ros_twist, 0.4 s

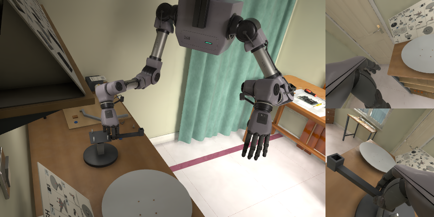R 534 -173 117, 0 5 -100, 60 80 4, 11, tips 15 34 124, 22 60 125, 5 60 125, -12 43 56, -28 40 51. L 460 420 306, 0 0 -100, -98 -20 0, 96, tips 15 12 123, 26 -105 124, 5 -106 125, -16 -106 122, -40 -102 103. Base. Camera 1271 486 857, -76 -42 -50, -52 85 9

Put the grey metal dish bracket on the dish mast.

right_twist: {linear: {x: 0.000, y: 0.000, z: 0.000}, angular: {x: 0.00, y: 0.00, z: 0.00}}
right_gripper: {position: 0.017}
right_thumb: {thumb_x: -0.001, thumb_y: -0.023, thumb_z: 0.005}
right_index: {index_x: 0.000, index_y: 0.019, index_z: 0.003}
right_middle: {middle_x: 0.000, middle_y: 0.017, middle_z: 0.004}
right_ring: {ring_x: 0.000, ring_y: 0.000, ring_z: 0.000}
right_little: {little_x: 0.000, little_y: 0.000, little_z: 0.000}
left_twist: {linear: {x: 0.000, y: 0.000, z: 0.000}, angular: {x: 0.00, y: 0.00, z: 0.00}}
left_gripper: {position: 0.096}
left_thumb: {thumb_x: 0.000, thumb_y: 0.000, thumb_z: 0.000}
left_index: {index_x: 0.000, index_y: 0.000, index_z: 0.000}
left_middle: {middle_x: 0.000, middle_y: 0.000, middle_z: 0.000}
left_ring: {ring_x: 0.000, ring_y: 0.000, ring_z: 0.000}
left_little: {little_x: 0.000, little_y: 0.000, little_z: 0.000}
cmd_vel: {linear: {x: 0.000, y: 0.000}, angular: {z: 0.000}}
